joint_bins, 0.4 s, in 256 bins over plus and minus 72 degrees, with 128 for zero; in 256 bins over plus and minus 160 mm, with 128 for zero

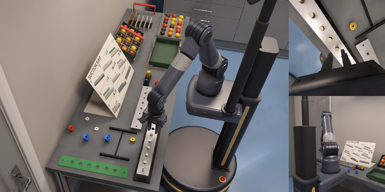R joints -56 42 89 0 48 -17, 317 380 80, 0 1 -100, 95 -30 0, 29. Torso joints 554. Base. Camera 227 1280 1213, 11 -70 -71, -98 -20 5

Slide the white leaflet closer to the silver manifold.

127 108 146 128 131 153 67 128 128 128 128
